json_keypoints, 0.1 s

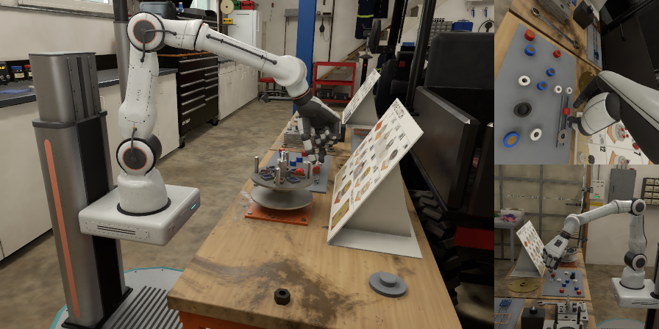R 592 176 57, 19 -29 -94, 49 86 -16, 11, tips 21 43 177, 22 90 178, 9 61 106, -14 57 94, -30 55 84. Base. Camera 647 -954 419, -23 91 -33, 97 25 1
{"arm": {"points": [568.9, 210.9, 169.2, 584.0, 162.8, 59.1, 599.4, 189.7, 54.0], "thumb": [21.2, 43.0, 176.9], "index": [21.6, 90.1, 177.6], "middle": [9.1, 61.4, 105.5], "ring": [-13.8, 56.8, 93.5], "little": [-30.0, 55.4, 84.4]}, "base": [0.0, 0.0, 0.000]}

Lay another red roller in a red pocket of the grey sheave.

{"arm": {"points": [573.7, 199.2, 170.4, 586.1, 161.4, 56.0, 597.6, 190.6, 52.0], "thumb": [21.4, 43.1, 176.9], "index": [21.3, 89.1, 177.5], "middle": [8.9, 61.5, 105.8], "ring": [-13.8, 56.9, 93.7], "little": [-29.7, 55.4, 84.4]}, "base": [0.1, 0.1, 0.000]}
